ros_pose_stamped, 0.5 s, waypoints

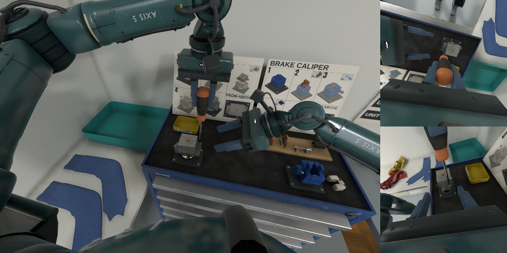R 431 13 127, -3 83 -55, 100 4 0, 66. L 445 75 233, 0 0 -100, -5 100 0, 29. Base. Head 15 44. Camera 108 20 474, 70 18 -70, 25 -97 0
right_pose: {position: {x: 0.4314, y: 0.0129, z: 0.1268}, orientation: {x: -0.610, y: -0.636, z: -0.329, w: 0.340}}
right_gripper: {position: 0.0658}
left_pose: {position: {x: 0.4449, y: 0.0746, z: 0.2327}, orientation: {x: 0.023, y: -1.000, z: -0.002, w: 0.000}}
left_gripper: {position: 0.0292}
base: {forward: 0.0000, left: 0.0000, turn_left: 0.000}
head: {pan: 0.254, tilt: 0.770}

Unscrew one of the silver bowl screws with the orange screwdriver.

right_pose: {position: {x: 0.4312, y: 0.0129, z: 0.1266}, orientation: {x: -0.610, y: -0.636, z: -0.328, w: 0.340}}
left_pose: {position: {x: 0.4427, y: 0.0762, z: 0.2297}, orientation: {x: 0.579, y: -0.815, z: 0.007, w: -0.002}}
left_gripper: {position: 0.0000}
base: {forward: -0.0001, left: -0.0001, turn_left: 0.000}
